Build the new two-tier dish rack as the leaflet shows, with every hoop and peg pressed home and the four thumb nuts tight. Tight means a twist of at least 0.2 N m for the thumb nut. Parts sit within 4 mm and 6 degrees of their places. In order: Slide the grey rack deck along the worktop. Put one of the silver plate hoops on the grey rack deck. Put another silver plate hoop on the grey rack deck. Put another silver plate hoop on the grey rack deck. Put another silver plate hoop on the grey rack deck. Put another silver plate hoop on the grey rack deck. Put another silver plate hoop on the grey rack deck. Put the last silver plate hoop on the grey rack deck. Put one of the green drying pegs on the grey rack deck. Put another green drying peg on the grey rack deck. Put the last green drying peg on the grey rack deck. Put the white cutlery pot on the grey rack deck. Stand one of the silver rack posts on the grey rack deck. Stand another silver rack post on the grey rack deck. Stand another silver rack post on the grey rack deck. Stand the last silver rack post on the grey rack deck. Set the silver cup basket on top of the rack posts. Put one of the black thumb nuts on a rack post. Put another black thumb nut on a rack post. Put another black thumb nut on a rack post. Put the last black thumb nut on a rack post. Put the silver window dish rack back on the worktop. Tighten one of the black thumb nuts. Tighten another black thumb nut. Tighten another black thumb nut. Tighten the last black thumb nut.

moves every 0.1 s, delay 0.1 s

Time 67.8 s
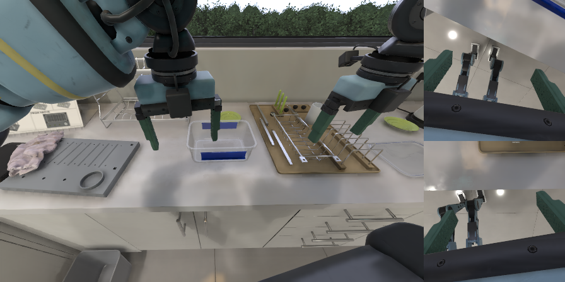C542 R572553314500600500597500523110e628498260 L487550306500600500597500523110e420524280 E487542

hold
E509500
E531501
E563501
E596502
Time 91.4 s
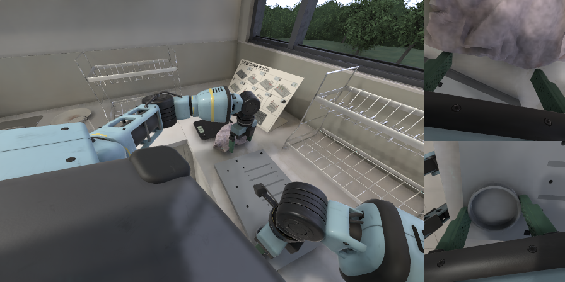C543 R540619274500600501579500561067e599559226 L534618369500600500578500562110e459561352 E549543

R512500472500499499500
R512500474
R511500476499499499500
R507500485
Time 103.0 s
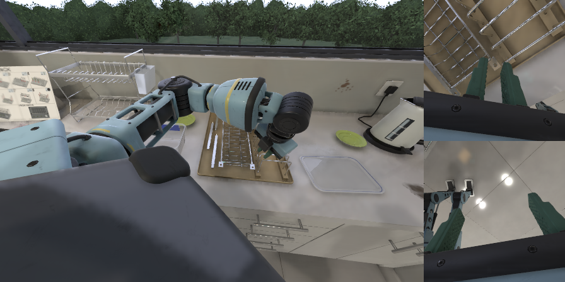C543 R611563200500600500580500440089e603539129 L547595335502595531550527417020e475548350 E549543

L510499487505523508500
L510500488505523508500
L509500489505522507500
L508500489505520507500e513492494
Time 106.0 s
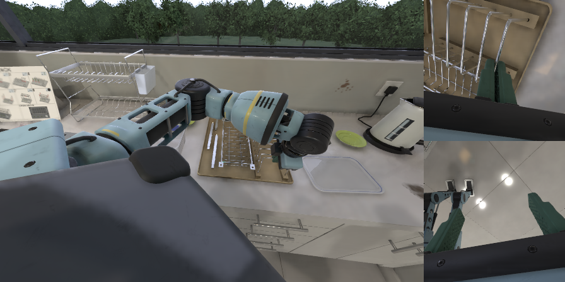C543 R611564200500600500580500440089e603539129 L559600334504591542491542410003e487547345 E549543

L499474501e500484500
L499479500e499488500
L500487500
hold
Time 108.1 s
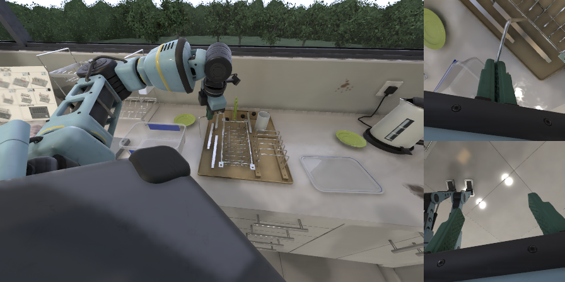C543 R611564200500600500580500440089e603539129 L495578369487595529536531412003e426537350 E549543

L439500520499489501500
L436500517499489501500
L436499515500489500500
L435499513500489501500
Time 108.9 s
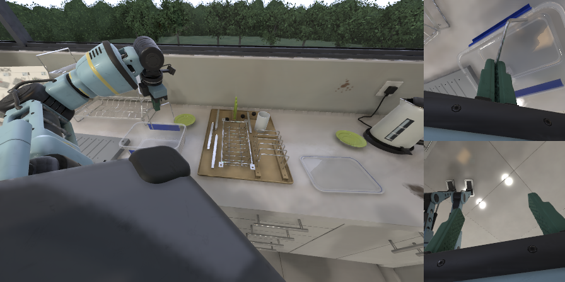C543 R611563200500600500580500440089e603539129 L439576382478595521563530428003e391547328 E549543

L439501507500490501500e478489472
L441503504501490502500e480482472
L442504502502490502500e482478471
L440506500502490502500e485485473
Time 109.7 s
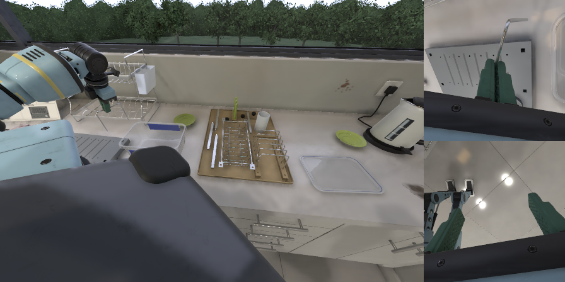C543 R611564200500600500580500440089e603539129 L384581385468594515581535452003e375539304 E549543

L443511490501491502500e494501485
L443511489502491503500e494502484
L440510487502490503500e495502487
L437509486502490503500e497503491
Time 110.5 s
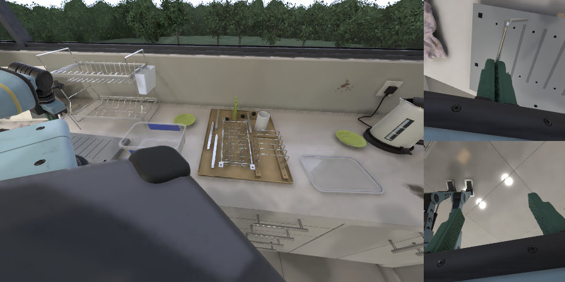C543 R611564200500600500580500440089e603539129 L329591374458590508588543480003e371542295 E549543

L472516490501495502500
L487510496
hold
hold
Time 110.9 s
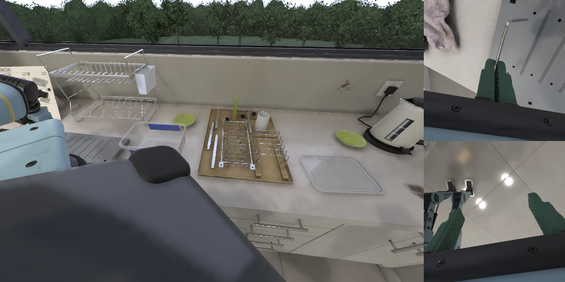C543 R611564200500600500580500440089e603539129 L315597369455589505588545488003e371544295 E549543

L501500500
hold
L502502503
L504504507500501501500
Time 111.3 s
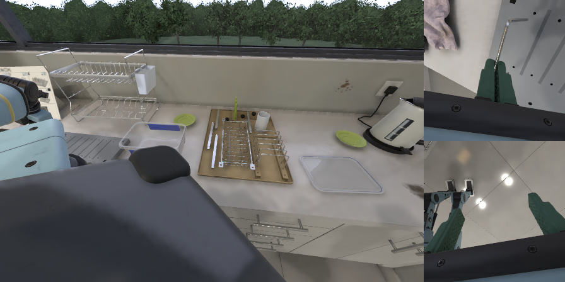C543 R611564200500600500580500440089e603539129 L315597369455589505588546488003e371544295 E549543

L505506507
L503506505
L502506503
L501507501
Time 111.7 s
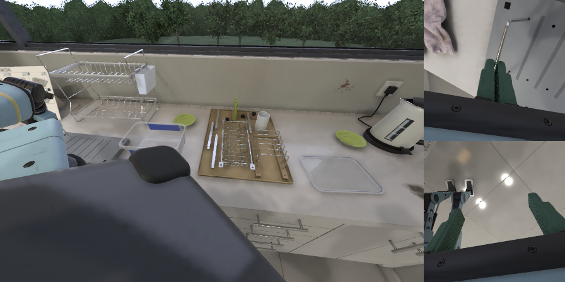C543 R611564200500600500580500440089e603539129 L317600371454589505588546487003e372545297 E549543

L501505500
hold
hold
L500506500
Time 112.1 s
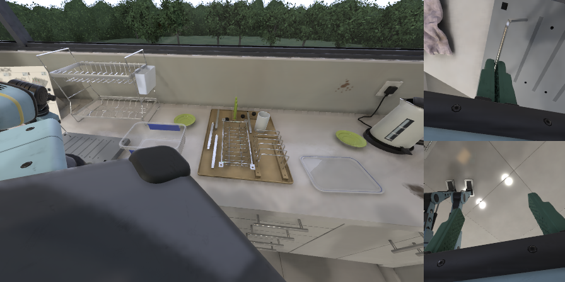C543 R611564200500600500580500440089e603539129 L317601372454589505588546487003e372546297 E549543

L500512500
L500512500
L500509500
hold
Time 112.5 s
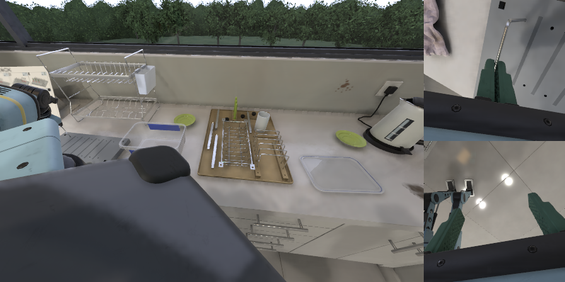C543 R611564200500600500580500440089e603539130 L317604372453588506587547487003e372547297 E549543

hold
hold
L500504500
L500500500
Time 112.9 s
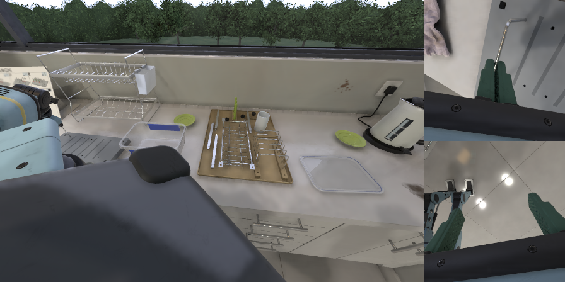C543 R611564200500600500580500440089e603539130 L317604372453588506587548487003e372547298 E549543

L500499500
hold
hold
L501500501500500500517
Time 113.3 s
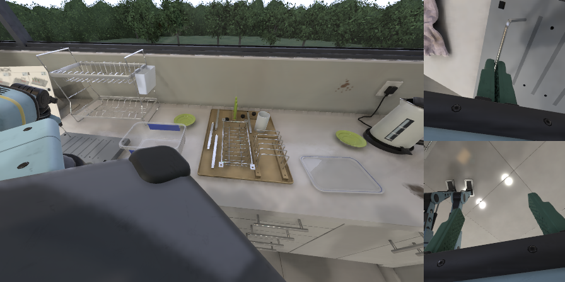C543 R611564200500600500580500440089e603539129 L317604371454589506588546487003e372547297 E549543

hold
hold
hold
hold
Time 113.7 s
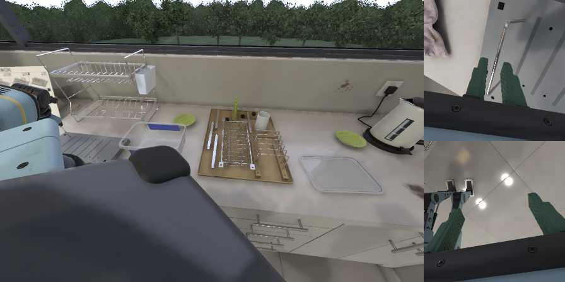C543 R611564200500600500580500440089e603539129 L317604372454589506588546487020e372547297 E549543

hold
hold
hold
hold
hold
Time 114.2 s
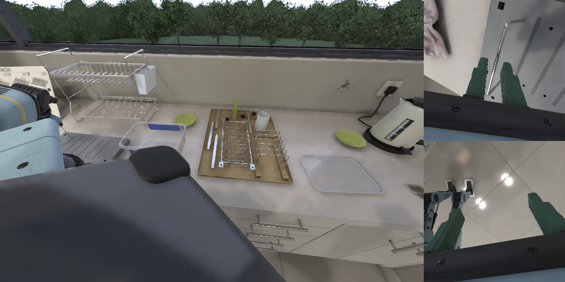C543 R611564200500600500580500440089e603539129 L317604372454589506588546487020e372547297 E549543

L506487499
L516474498500502500500
L534479496499506499500
L551490494499509498500e494494476
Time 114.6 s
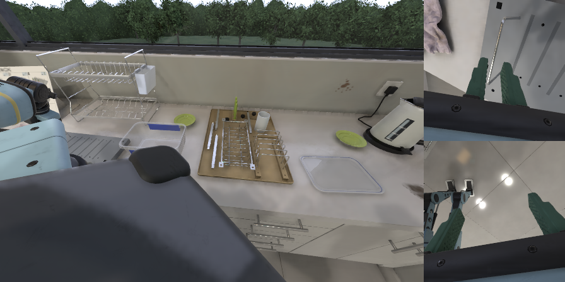C543 R611564200500600500580500440089e603539129 L323597371454589507587546485020e371544295 E549543

L559496493498510497500e495498477
L562498493498511497500e496499482
L565499492498512497500e497498484
L566501490498512497500e499498490
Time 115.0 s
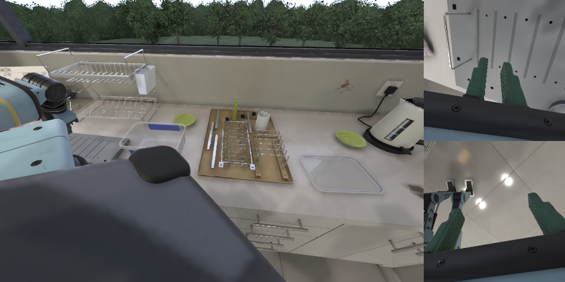C543 R611564200500600500580500440089e603539129 L349595368459590512585543470020e369542285 E549543

L566501489498512497500e499499493
L566501490498512497500e500501500
L565501490498512497500e501501506
L565500490498512497500e502501511
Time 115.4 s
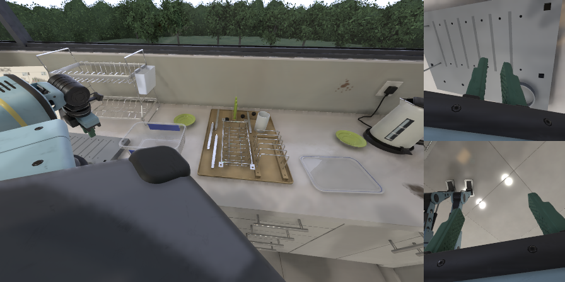C543 R611564200500600500580500440089e603538129 L378595363464592517579540454020e368541282 E549543

L566500491498512497500e503501518
L566502492499512498500e504502523
L566501493500512498500e508503531
L567500493500512499500e510503537
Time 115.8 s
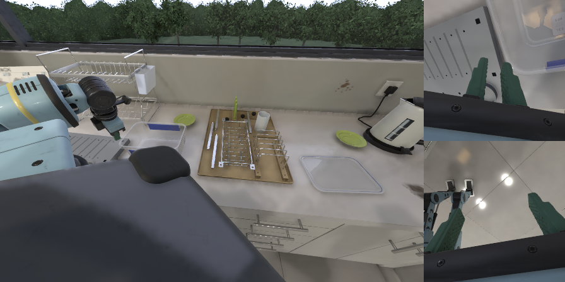C543 R611564200500600500580500440089e603539129 L406595359470593522570537439020e370542289 E549543

L567499492500512499500e516502544
L566500490500512499500e520503547
L564500490501512500500e526503551
L563501490501512500500e532503553
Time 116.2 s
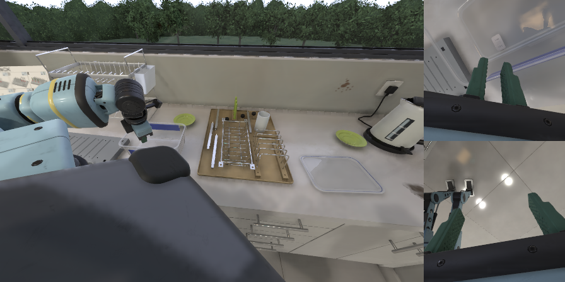C543 R611563200500600500580500440089e603539129 L435595355475593527558537428020e376543308 E549543

L564501491501512499500e542504554
L566501492501512499500
L566501491500512500500
L565502490500512500500
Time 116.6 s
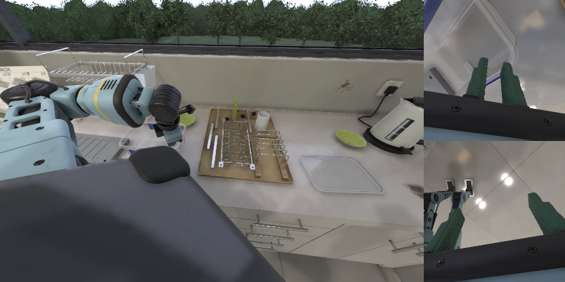C543 R611564200500600500580500440089e603539129 L464595351481592533544538419020e394544332 E549543

L565502490501513499500
L565501490501513499500e565503530
L565500490501512500500
L565500490501512500500
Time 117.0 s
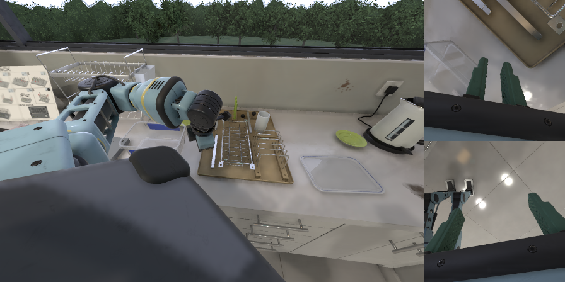C543 R611563200500600500580500440089e603539129 L497595346488592538526540412020e431547351 E549543

L567501490501512499500
L568501490501512499500e565492503
L568500490501513500500e563488498
L567499491501513499500e558493493
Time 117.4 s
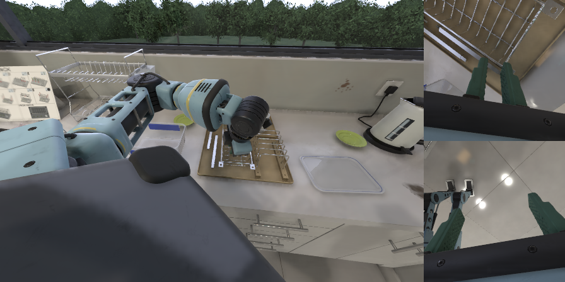C543 R611563200500600500580500440089e603539129 L523596342494591540512541409020e453547354 E549543

L564500491501512499500
L562499492501512499500
L552500494501510499500
L539498496501507499500
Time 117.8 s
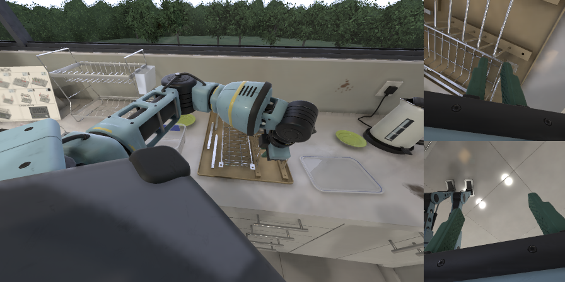C543 R611564200500600500580500440089e603539129 L551596337502591542495542409020e478545349 E549543

L522498498501505499500
hold
L500500501
hold
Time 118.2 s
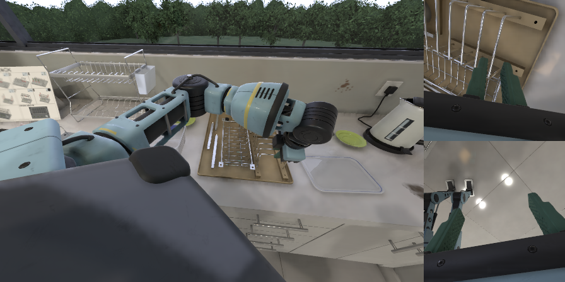C543 R611564200500600500580500440089e603539129 L559595337505590543490543410020e487545346 E549543

L500501501
L500509504499500500500
L500518509
L499521511
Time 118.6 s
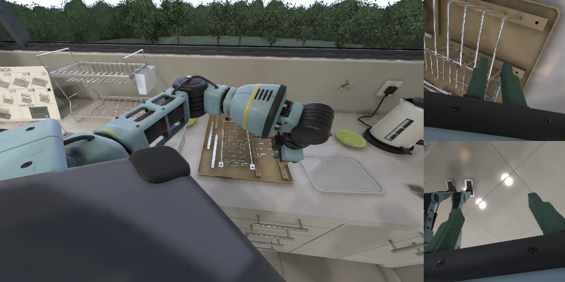C543 R611564200500600500580500440089e603539130 L559598338505591542490542410020e486546346 E549543

L499519509e498506501
L500513505
L500504502500500500500
hold
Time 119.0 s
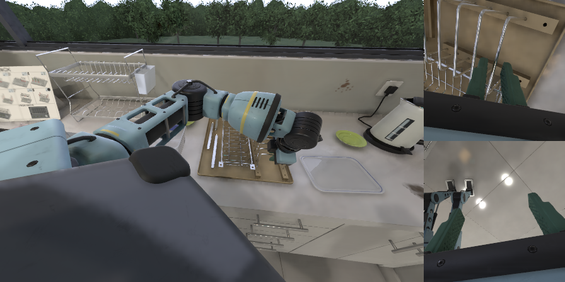C543 R611564200500600500580500440089e603539129 L559605341505591542490542410020e485549347 E549543

L500500500500500500480
hold
hold
hold
L500499500
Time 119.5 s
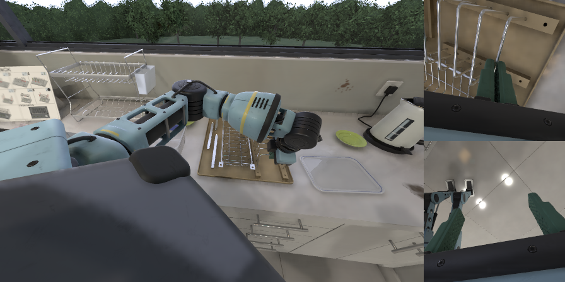C543 R611564200500600500580500440089e603539129 L559605341505591542490542410003e485549347 E549543

hold
hold
hold
L500492501
L500483501
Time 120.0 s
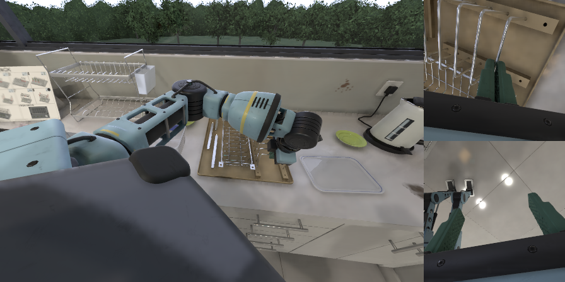C543 R611564200500600500580500440089e603539129 L559604341505591542490542410003e485549347 E549543

L500476500
L500474499
L500474500
L500479500
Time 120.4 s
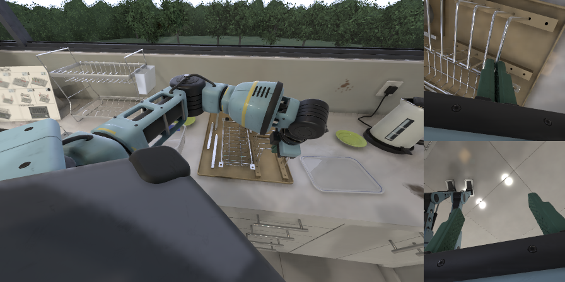C543 R611564200500600500580500440089e603539129 L559595341505591542490542410003e484545347 E549543

L500488501
hold
hold
L492488506499498498500
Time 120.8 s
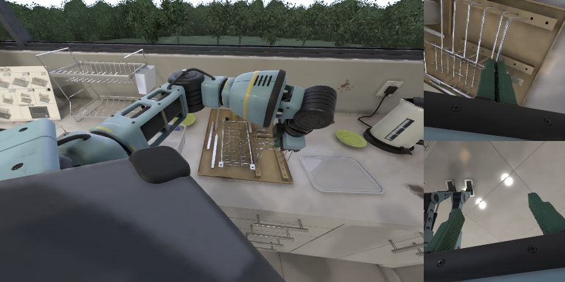C543 R611564200500600500580500440089e603539129 L559589341505591542490542410003e484542347 E549543

L482476513497496496500e475488509
L471474520495494494500e462488512
L462479526495492492500
L455487530495491492500
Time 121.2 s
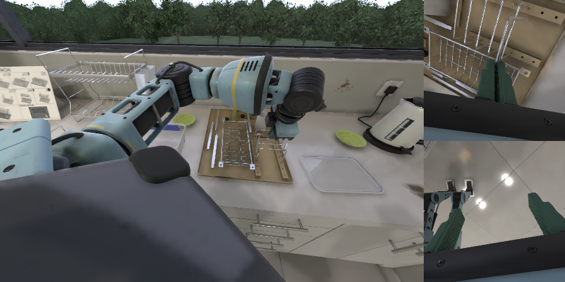C543 R611564200500600500580500440089e603539130 L551581347508592538498539408003e474539350 E549543

L450495531496490492500
L451498529498490493500
L452498528498490494500
L449496528499490495500e443500493
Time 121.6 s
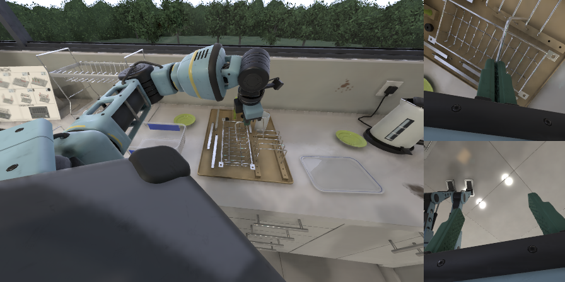C543 R611564200500600500580500440089e603539129 L531577360514593535516533407003e448541354 E549543

L445494529500489495500
L446495526500489496500
L447497522500490497500
L445497521500490497500
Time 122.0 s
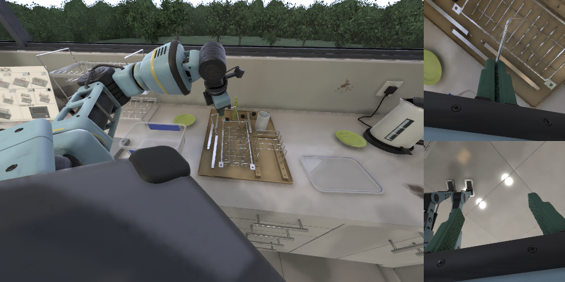C543 R611564200500600500580500440089e603539129 L507576372516592536533530410003e423542349 E549543

L441497520501490498500
L442496519501490499500
L444497517501490500500
L440499516501489501500
